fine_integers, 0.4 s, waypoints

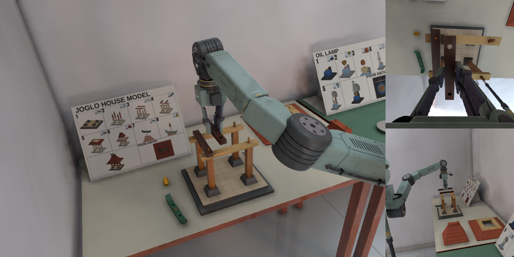R 683 338 258, 0 0 -100, -10 -100 0, 21. Base. Camera -42 702 768, 79 -32 -53, -43 -90 -10
68276,33827,25836,-31365,1569,-44,2093,0,0,0

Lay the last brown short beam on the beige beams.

68361,26679,25977,-31327,1976,-53,14,11,73,0
